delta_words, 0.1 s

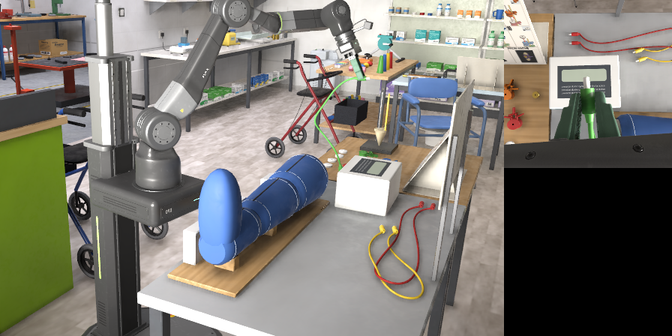R 378 286 1897, 43 89 -17, -36 -1 -93, 15. Base. Camera 737, 1 31 95, 100 -3 0

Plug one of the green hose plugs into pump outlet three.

R right 9 down 16 away 9 cw 1 close 15 B500500500
